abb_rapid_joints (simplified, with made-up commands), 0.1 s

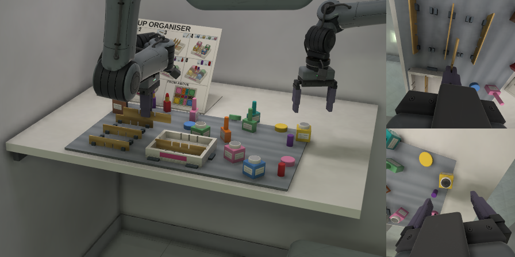R joints 9 59 -44 120 -76 -43 129, 258 -296 125, 0 0 -100, 0 -100 0, 94. L joints -9 9 -26 105 55 -95 35, 337 194 91, 0 0 -100, 89 -46 0, 3. Torso joints 585. Base. Camera -1319 312 767, 90 -14 -40, -14 -99 3
T_ROB_R: MoveAbsJ [8.7,59.5,-44.4,119.6,-76.3,-42.7,128.9], v10, fine, tool0;
T_ROB_R: g_MoveTo 94.0;
T_ROB_L: MoveAbsJ [-9.2,9.1,-25.9,104.9,54.6,-94.7,35.3], v10, fine, tool0;
T_ROB_L: g_MoveTo 2.5;
Set_torso [585.0];
Set_base [0.0,0.0,0.0];

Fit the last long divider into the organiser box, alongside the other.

T_ROB_R: MoveAbsJ [8.7,59.5,-44.4,119.7,-76.3,-42.7,128.9], v10, fine, tool0;
T_ROB_L: MoveAbsJ [-10.8,11.5,-32.7,107.6,56.4,-94.4,40.5], v300, fine, tool0;
T_ROB_L: g_MoveTo 0.0;
Set_base [0.1,0.1,0.0];
